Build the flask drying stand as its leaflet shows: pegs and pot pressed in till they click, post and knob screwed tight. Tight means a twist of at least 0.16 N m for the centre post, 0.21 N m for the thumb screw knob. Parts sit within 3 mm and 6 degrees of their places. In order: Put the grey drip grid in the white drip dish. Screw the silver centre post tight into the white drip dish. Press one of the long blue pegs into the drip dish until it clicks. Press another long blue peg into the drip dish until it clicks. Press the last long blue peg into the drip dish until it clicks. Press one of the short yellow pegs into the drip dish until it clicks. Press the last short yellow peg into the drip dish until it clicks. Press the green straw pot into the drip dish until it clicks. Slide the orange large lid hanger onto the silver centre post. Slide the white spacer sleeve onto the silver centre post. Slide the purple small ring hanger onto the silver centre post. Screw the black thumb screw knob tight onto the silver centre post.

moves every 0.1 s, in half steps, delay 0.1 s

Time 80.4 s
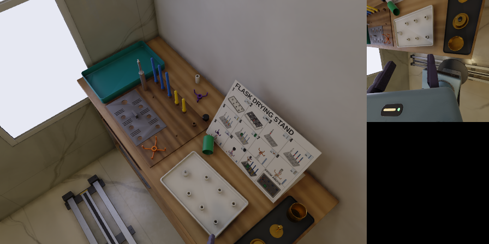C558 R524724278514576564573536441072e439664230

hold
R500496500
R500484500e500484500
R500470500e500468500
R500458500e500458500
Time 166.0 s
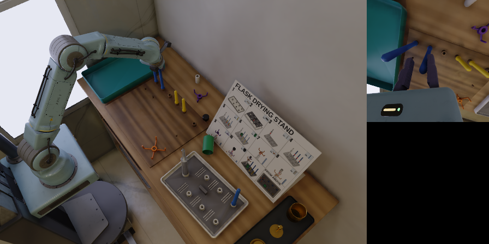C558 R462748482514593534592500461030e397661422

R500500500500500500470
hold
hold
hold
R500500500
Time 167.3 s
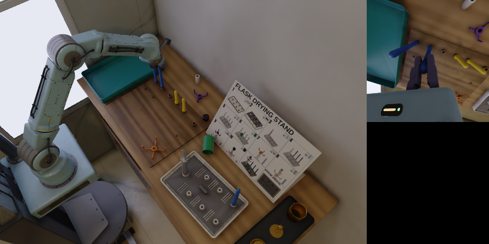C558 R462742482514593535592500461012e396660421

R500476500
R500488500
R500496500
hold
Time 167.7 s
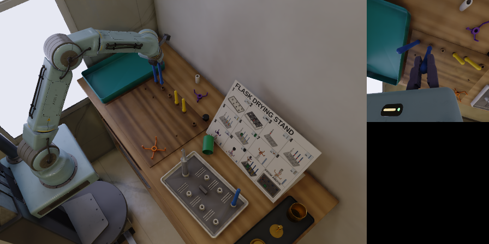C558 R462738482514593534592500461012e394658420

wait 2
R504498487500502500500
R508496470500504500500e503488479
R515492444500508500500e504480466
R523490421500512500500
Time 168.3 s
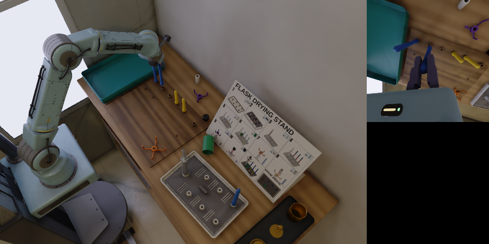C558 R463737479515593534591500459012e395657418

R526488405500516500500
R527488398500516500500
R528488394500516500500
R528488394499516501500
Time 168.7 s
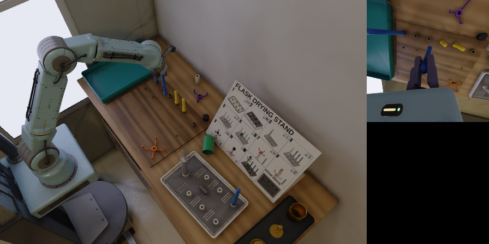C558 R469735456519593533586500449012e394650406

R529488397499516501500
R529488397500518500500
R528486394500518500500
R528488394500518500500
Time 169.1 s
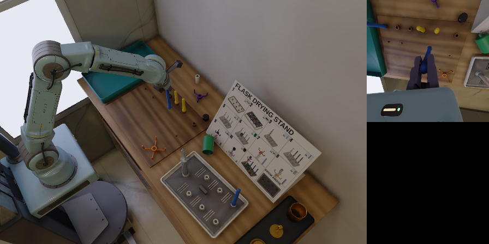C558 R475732433523593530578500438012e394647397

R531488396500518500500
R533490395500520500500
R534492396500522500500
R537494396499522499500
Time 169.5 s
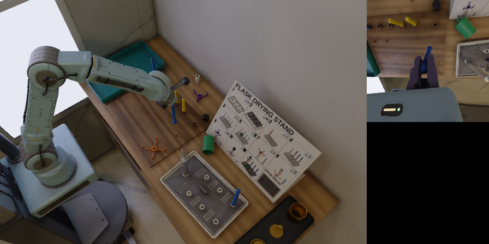C558 R482729410527593526569501427012e396646389

R541498397497522500500
R544500400499524501500e530512470
R546500398500526500500
R546498398501526499500
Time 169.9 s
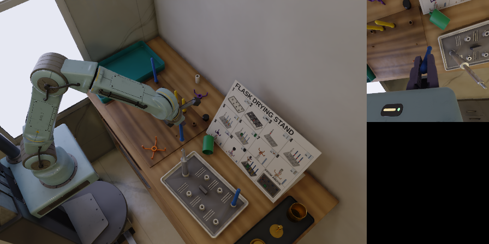C558 R489729391530593521557500418012e400648385

R546502401500528500500
R551504401500528500500
R556510405500526500500
R563516409499524499500
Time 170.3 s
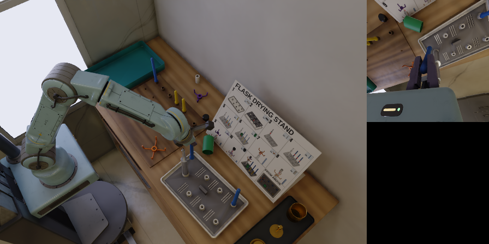C558 R500729369534593515539501408012e409652380

R568524419499518499500
R570526428500512500500
R568528440500510500500
R560526452500508497500
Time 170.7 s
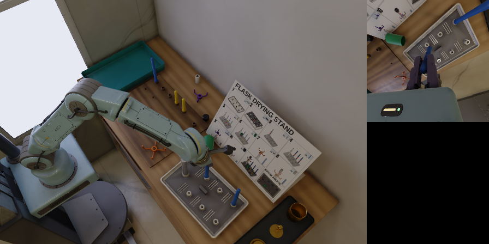C558 R516734349535593509524501403012e426667372

R542518468500504497500
R527512482500502500500
R511506494500502500500
R503502500
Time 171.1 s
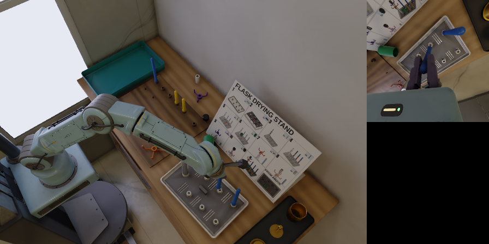C558 R524738343536593508521501402012e432674369

hold
hold
hold
hold
R503506500
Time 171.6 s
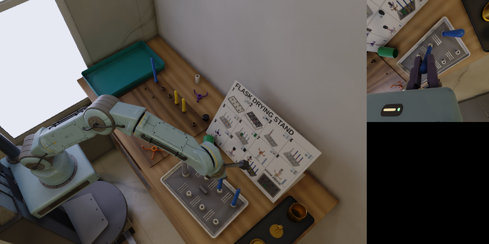C558 R524738343536593508521500402012e432674369

R504512498
R504516498
R503516500
R501516501
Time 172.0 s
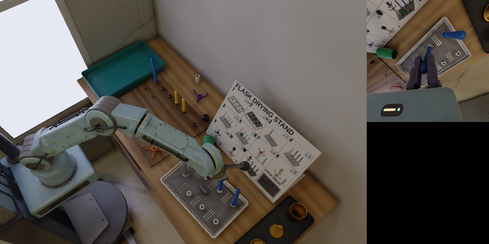C558 R525741343536593508521500402012e433675369

R500516500
R500514500
R500516500
R500518500
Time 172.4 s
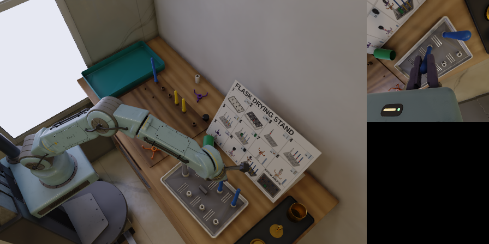C558 R525744343536593508521500402012e434676369

R500522500
R500522500
R501522501
R503518500
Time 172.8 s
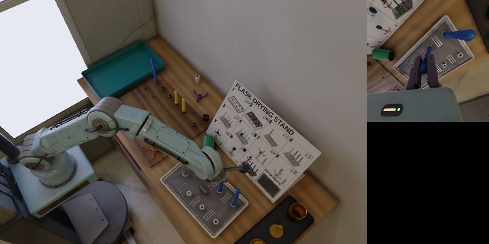C558 R525746343537593508521500402012e434677369

hold
hold
R500512500
R500506500
R500502500
